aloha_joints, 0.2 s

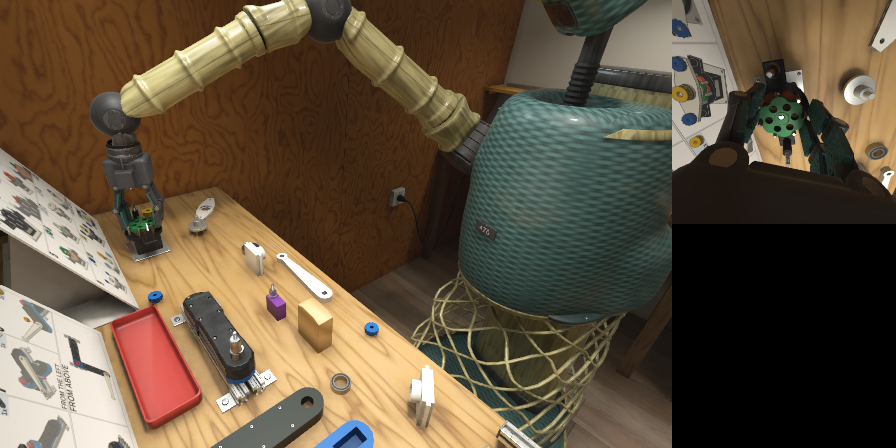R joints 130 12 6 69 -15 -62 102, 922 -325 80, 0 -1 -100, -99 17 0, 56. Torso joints 455. Base. Camera 814 501 485, -37 -79 -49, -92 40 4
[2.276, 0.209, 0.108, 1.210, -0.259, -1.080, 1.772, 0.50, 0.455, 0.000, 0.000, 0.000]

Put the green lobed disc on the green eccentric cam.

[2.275, 0.208, 0.108, 1.209, -0.259, -1.079, 1.773, 0.64, 0.455, 0.000, 0.000, 0.000]
